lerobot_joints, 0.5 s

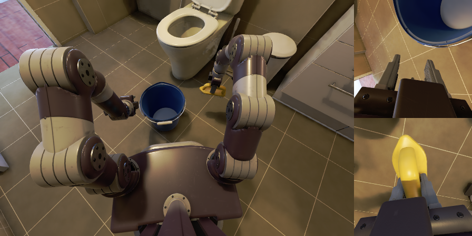R joints 11 39 21 79 -1 41 -80, 513 -277 310, 0 -1 -100, 94 -35 1, 30. L joints 0 4 44 124 0 -35 -90, 432 189 348, 67 0 -74, -74 0 -67, 50. Torso joints 117. Camera 4 -7 972, 45 -4 -89, -10 -100 0
{"right_j1.pos": 10.8, "right_j2.pos": 39.0, "right_j3.pos": 20.6, "right_j4.pos": 79.1, "right_j5.pos": -0.6, "right_j6.pos": 41.0, "right_j7.pos": -79.8, "right_grip.pos": 32, "left_j1.pos": 0.1, "left_j2.pos": 4.3, "left_j3.pos": 43.9, "left_j4.pos": 124.4, "left_j5.pos": 0.0, "left_j6.pos": -34.8, "left_j7.pos": -90.0, "left_grip.pos": 53, "t1.pos": 116.9}

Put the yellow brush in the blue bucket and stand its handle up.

{"right_j1.pos": 3.7, "right_j2.pos": 33.4, "right_j3.pos": 19.9, "right_j4.pos": 82.4, "right_j5.pos": -0.5, "right_j6.pos": 44.1, "right_j7.pos": -71.6, "right_grip.pos": 22, "left_j1.pos": 0.1, "left_j2.pos": 4.3, "left_j3.pos": 43.9, "left_j4.pos": 124.5, "left_j5.pos": 0.0, "left_j6.pos": -34.8, "left_j7.pos": -90.0, "left_grip.pos": 53, "t1.pos": 116.9}
